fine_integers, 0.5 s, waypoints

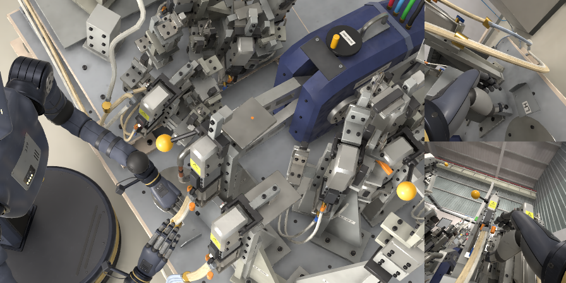R 502 -48 430, 38 92 -7, 13 3 99, 76, tips 15 1 124, 21 92 125, 4 93 125, -12 93 121, -28 94 107. L 478 106 162, 32 4 -95, -71 66 -22, 35, tips 15 -22 125, 21 -72 125, 4 -72 125, -12 -73 122, -28 -75 109. Camera 694 -549 2157, -6 42 -91, 98 19 2
50199,-4793,42953,5346,21048,19944,7605,1510,137,12422,2114,9225,12541,442,9260,12500,-1218,9271,12139,-2801,9435,10726,47846,10606,16222,-11625,25724,-1446,3533,1515,-2158,12461,2098,-7195,12546,411,-7188,12499,-1244,-7326,12165,-2759,-7502,10931

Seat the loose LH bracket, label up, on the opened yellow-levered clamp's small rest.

50216,-4786,42945,5345,21046,19952,7588,1520,225,12429,2116,9217,12509,438,9241,12499,-1223,9305,12140,-2801,9460,10773,54455,4952,6179,-10642,27199,-74,3538,1526,-2158,12465,2094,-7170,12565,414,-7183,12503,-1248,-7339,12166,-2752,-7488,10931
